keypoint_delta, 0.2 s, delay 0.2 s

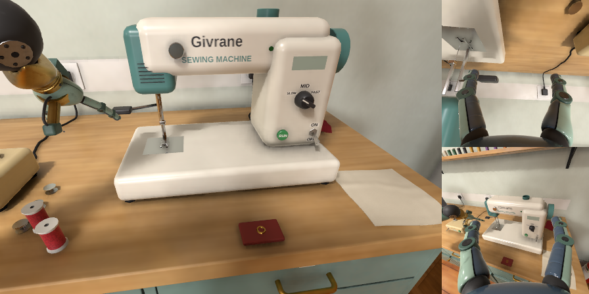R 181 -96 158, -44 10 89, 90 0 44, 83, tips 0 -50 96, 0 49 97. L -226 148 349, -9 77 63, -99 0 -14, 83, tips 0 50 96, 0 -49 97. Camera 298, 0 51 86, 100 0 0

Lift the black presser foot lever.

R500500500500500500500500500 L493526539501501499501501499
